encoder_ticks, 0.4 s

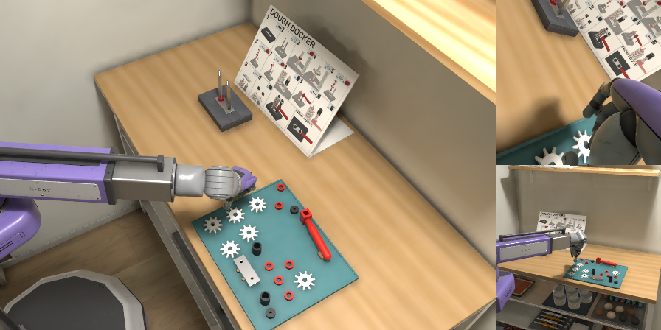R joints 46 85 110 36 -72 -74, 560 -366 75, 0 0 -100, 93 36 0, 25, tips 16 17 106, 16 79 105, 6 36 87, -8 32 78, -18 32 70. Torso joints 708. Base. Camera 29 -940 1172, 45 44 -78, 70 -71 0
2567,3014,110,2453,1228,1205,25,16,17,106,16,79,105,6,36,87,-8,32,78,-18,32,70,708,0,0,2048

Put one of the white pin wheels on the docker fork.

2595,2977,116,2461,1242,1155,25,16,18,106,16,79,105,6,37,87,-8,31,77,-18,33,71,708,0,0,2048
